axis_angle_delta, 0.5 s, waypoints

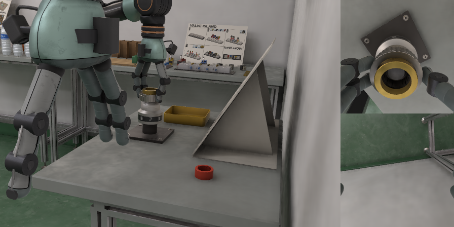R 545 -237 1033, 0 0 -100, 0 100 0, 126, tips 0 -75 146, 12 74 147, -12 74 147. L 356 327 965, 0 0 -100, 90 -44 0, 51, tips 0 34 145, 12 -34 147, -12 -34 146. Base. Camera 761 -515 1170, -37 89 -27, 92 39 4

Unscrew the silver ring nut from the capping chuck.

right position: 0.0 0.0 0.0; rotation: 0.48 -0.88 0.01 0.1
left position: 0.0 0.0 0.1; gripper: 5.4; thumb: 0.0 0.2 0.0; index: 0.0 -0.3 0.0; middle: 0.0 -0.3 0.0
base: 0.0 0.0 0.0
